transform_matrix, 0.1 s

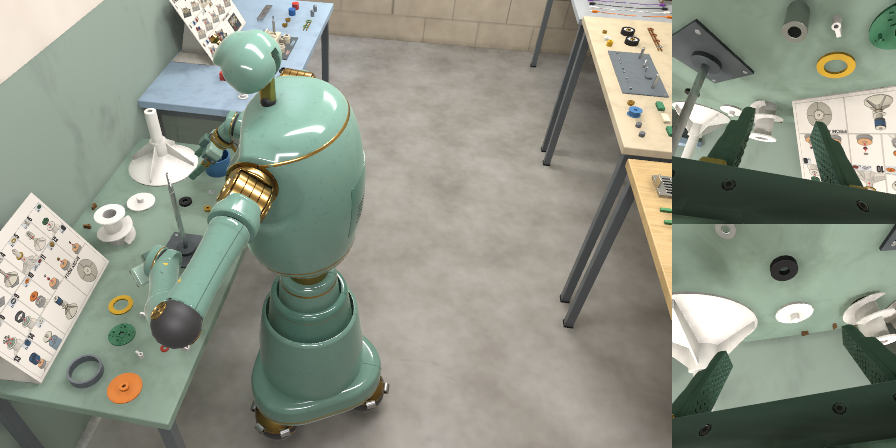R 424 -242 873, 69 15 -71, -21 98 0, 110. L 370 231 883, 53 -45 -72, 64 77 0, 56. Base. Camera -294 1119 1992, 13 -72 -69, -98 -19 0
right matrix: -0.692 -0.209 0.691 0.424 -0.148 0.978 0.148 -0.242 -0.707 0.000 -0.707 0.873; gripper: 0.110
left matrix: -0.551 0.641 0.535 0.370 0.456 0.767 -0.450 0.231 -0.699 -0.004 -0.715 0.883; gripper: 0.056
base: 0.000 0.000 0.000

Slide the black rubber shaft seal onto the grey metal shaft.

right matrix: -0.691 -0.208 0.692 0.424 -0.148 0.978 0.147 -0.242 -0.708 -0.001 -0.707 0.853
left matrix: -0.550 0.641 0.536 0.370 0.456 0.768 -0.450 0.231 -0.700 -0.003 -0.714 0.863
